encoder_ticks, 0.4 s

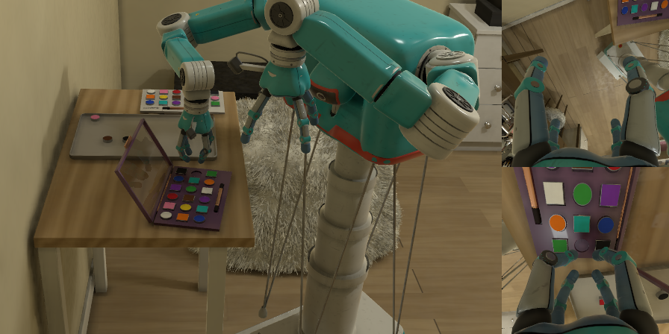R joints 51 50 -61 122 67 -93 158, 357 -195 56, 1 0 -100, 15 -99 0, 33, tips 0 -23 124, 23 0 123, 0 23 123, -23 0 123. L joints 86 59 -46 101 -76 115 -26, 432 243 359, 0 0 -100, 0 -100 0, 126, tips 0 73 123, 73 0 123, 0 -73 123, -73 0 123. Torso joints 455. Base. Camera 1069 1075 911, -49 -70 -52, -84 54 6
2629,2615,1357,3432,2811,984,3845,33,0,-23,124,23,0,123,0,23,123,-23,0,123,3024,2723,1523,3192,1180,3358,1752,126,0,73,123,73,0,123,0,-73,123,-73,0,123,455,0,0,2048

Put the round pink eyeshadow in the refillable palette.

2565,2814,1404,3434,2868,1077,3650,33,0,-23,124,23,0,123,0,23,123,-23,0,123,3025,2724,1523,3192,1180,3359,1751,126,0,73,123,73,0,123,0,-73,123,-73,0,123,455,0,0,2048
